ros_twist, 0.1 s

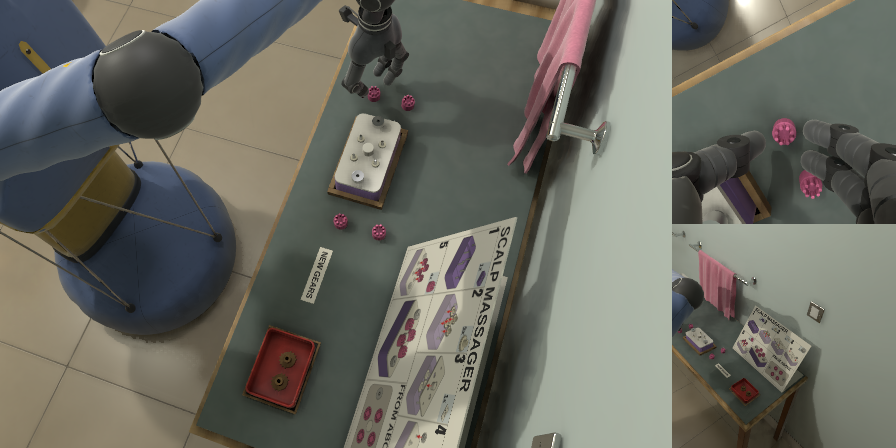R 604 414 68, -1 0 -100, 34 94 0, 33, tips 0 -29 177, 15 27 178, -15 27 178. Camera 942 -238 1114, -23 30 -93, 87 48 -5

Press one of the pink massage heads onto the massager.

twist: {linear: {x: 0.000, y: 0.000, z: 0.000}, angular: {x: 0.00, y: 0.00, z: 0.00}}
gripper: {position: 0.033}
thumb: {thumb_x: 0.000, thumb_y: 0.000, thumb_z: 0.000}
index: {index_x: 0.000, index_y: 0.000, index_z: 0.000}
middle: {middle_x: 0.000, middle_y: 0.000, middle_z: 0.000}
